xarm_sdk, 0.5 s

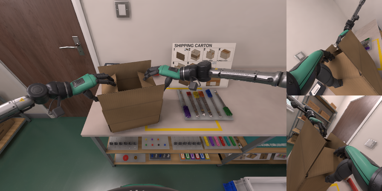R 526 -50 1037, 12 52 -84, 37 77 53, 83, tips 15 -2 125, 21 96 126, 4 96 125, -12 96 122, -27 95 107. L 466 165 1046, 36 -46 -81, -47 66 -58, 81, tips 15 0 125, 21 -96 126, 4 -96 125, -13 -97 122, -28 -97 106. Base. Head 0 45. Camera 93 0 1417, 69 0 -73, 0 -100 0
right.set_servo_cartesian([525.6, -50.2, 1037.3, 148.1, -5.8, 157.7])
right.set_gripper_position(731)
right.move_thumb(15.1, -1.8, 124.9)
right.move_index(21.3, 95.8, 125.9)
right.move_middle(3.6, 95.7, 125.5)
right.move_ring(-12.5, 96.4, 121.6)
right.move_little(-27.3, 95.4, 106.8)
left.set_servo_cartesian([465.5, 165.0, 1046.4, -144.3, 1.4, -143.4])
left.set_gripper_position(717)
left.move_thumb(14.5, 0.0, 124.6)
left.move_index(21.3, -95.8, 125.7)
left.move_middle(4.1, -96.1, 125.5)
left.move_ring(-12.6, -97.0, 121.6)
left.move_little(-28.0, -97.5, 105.9)
base.move(0.0, 0.0, 0.0)
head.move(0.0, 45.0)

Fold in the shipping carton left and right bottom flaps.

right.set_servo_cartesian([532.3, -49.7, 1027.5, 153.0, -3.3, 169.2])
right.set_gripper_position(727)
right.move_thumb(15.0, -2.8, 124.8)
right.move_index(21.9, 93.9, 126.5)
right.move_middle(3.6, 95.3, 125.5)
right.move_ring(-12.5, 97.0, 121.6)
right.move_little(-27.5, 96.7, 106.1)
left.set_servo_cartesian([470.3, 160.7, 1028.0, -151.0, 0.5, -148.0])
left.set_gripper_position(726)
left.move_thumb(14.6, 2.0, 124.6)
left.move_index(21.9, -94.0, 126.1)
left.move_middle(4.1, -96.3, 125.5)
left.move_ring(-12.6, -96.3, 121.6)
left.move_little(-28.1, -97.9, 105.9)
base.move(-0.1, 0.0, 0.0)
